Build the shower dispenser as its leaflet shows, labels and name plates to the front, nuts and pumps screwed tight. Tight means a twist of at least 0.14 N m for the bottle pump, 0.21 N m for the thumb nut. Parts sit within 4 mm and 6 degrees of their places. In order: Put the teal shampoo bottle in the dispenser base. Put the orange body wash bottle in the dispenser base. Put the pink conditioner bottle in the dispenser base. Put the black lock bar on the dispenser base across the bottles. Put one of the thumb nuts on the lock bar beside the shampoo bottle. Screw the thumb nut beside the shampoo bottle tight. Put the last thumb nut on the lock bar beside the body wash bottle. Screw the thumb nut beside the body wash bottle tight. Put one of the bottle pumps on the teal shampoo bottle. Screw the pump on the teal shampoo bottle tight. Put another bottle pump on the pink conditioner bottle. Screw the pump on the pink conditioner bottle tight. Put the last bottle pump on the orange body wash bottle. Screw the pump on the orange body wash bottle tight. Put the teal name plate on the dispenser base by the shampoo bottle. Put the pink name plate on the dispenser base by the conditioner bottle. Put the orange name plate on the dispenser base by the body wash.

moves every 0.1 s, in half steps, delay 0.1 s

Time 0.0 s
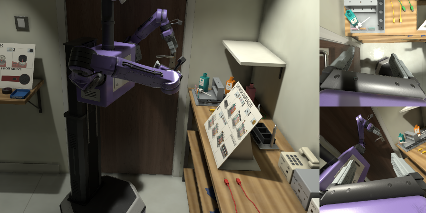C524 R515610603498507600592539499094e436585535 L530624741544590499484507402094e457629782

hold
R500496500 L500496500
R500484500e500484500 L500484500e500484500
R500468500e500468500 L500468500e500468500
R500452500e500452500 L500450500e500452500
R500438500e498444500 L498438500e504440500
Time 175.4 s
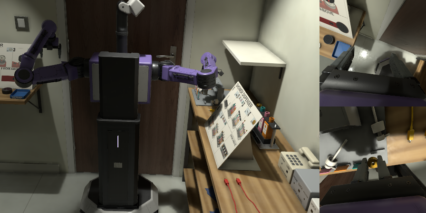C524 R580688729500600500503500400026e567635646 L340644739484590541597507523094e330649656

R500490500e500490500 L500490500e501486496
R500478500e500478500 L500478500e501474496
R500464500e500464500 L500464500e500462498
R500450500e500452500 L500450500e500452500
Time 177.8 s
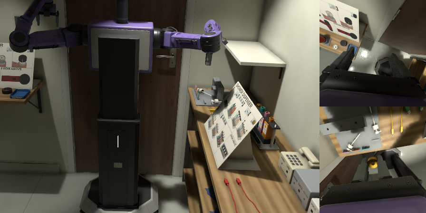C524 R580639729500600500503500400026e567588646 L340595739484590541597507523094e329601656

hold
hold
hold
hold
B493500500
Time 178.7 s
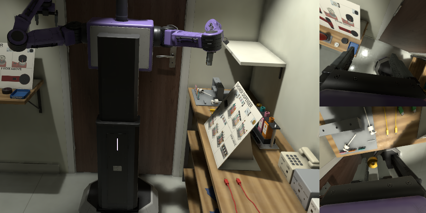C524 R581638720500600500503500400026e568585638 L340594730485590540597507522094e330599648

B442500499
B441500499
B445500499
B453500499
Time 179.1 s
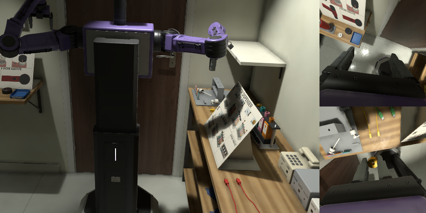C524 R582638693500600501503501400026e568585613 L341594704485590541597507522094e331599624

B464500499
B478500500
hold
hold
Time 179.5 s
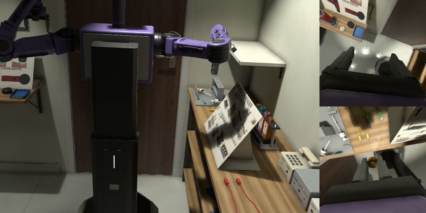C524 R582638678500600501503501400026e568585597 L341593689485590541597506522094e331599608

hold
hold
hold
hold
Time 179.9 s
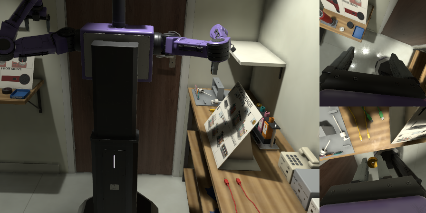C524 R582638681500600500503500400026e568585597 L341594692485590541597507522094e331599608

hold
hold
hold
hold
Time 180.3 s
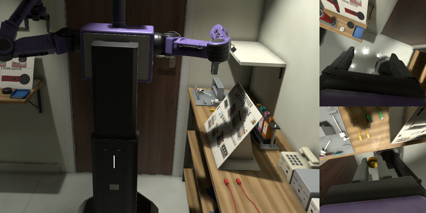C524 R582638680500600500503500400026e568585597 L341594691485590541597507522094e331599608

hold
hold
hold
R515492489495500497500
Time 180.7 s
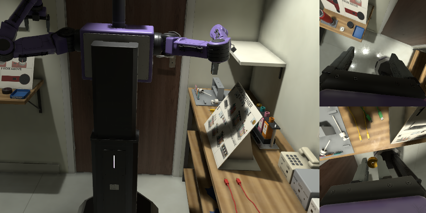C524 R582638680500600500503500400026e568585597 L341594691485590541597507522094e331599608

R533482473487500493500
R554470447481502495500
R568460426477506501500
R578454408477510509500
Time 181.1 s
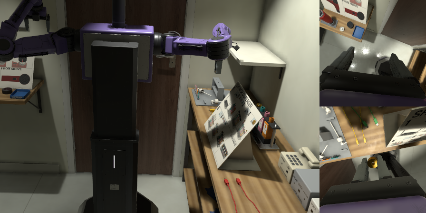C524 R588635675502600494502493400026e568582597 L341594691485590541597507522094e331599608

R582452401478516513500
R590464401484522517500
R598480405490526514500
R603510414498532508500
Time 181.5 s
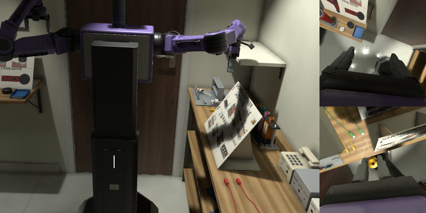C524 R600628661495599484495483401026e564575595 L341594691485590541597507522094e331599608

R604540421504536499500e504544491
R595566424503538495500e507560489
R583584424501538494500
R570594418497534497500
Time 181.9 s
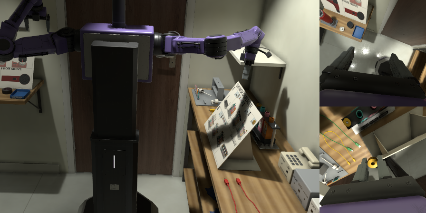C524 R618634646489598486474484405026e565579595 L341594691485590541597507522094e331599608

R558598413496528501500
R550598407497524503500
R545594402499522504500e498560493
R547580394502522499500
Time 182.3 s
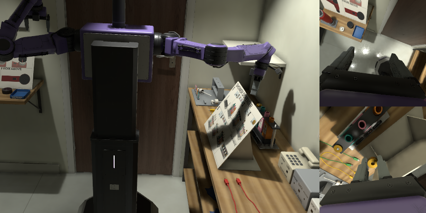C524 R628650632485598487459482410026e566588594 L341594691485590541597507522094e331599608

R552564389508522492500e488522489
R561544385511524480500e489454493
R570528381513522470500e496418501
R574522384512512468500e498448501
